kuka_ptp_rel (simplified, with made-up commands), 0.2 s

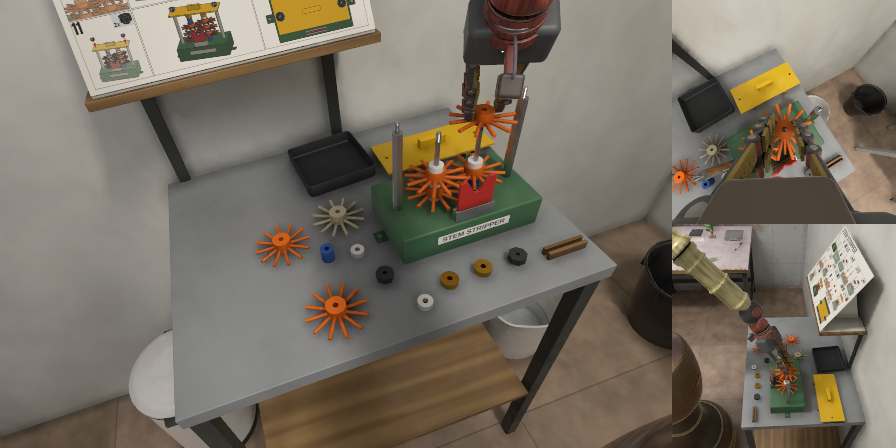R joints -1 -5 49 98 -53 15 72, 618 -48 223, 47 -20 -86, -39 -92 0, 29. Torso joints 255. Base. Camera 125 263 545, 70 -9 -71, -24 -97 -11

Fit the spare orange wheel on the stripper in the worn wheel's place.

PTP_REL {A1 -0.02, A2 -0.28, A3 1.08, A4 -0.55, A5 -0.76, A6 -0.14, A7 0.80}
GRIP(20.2)
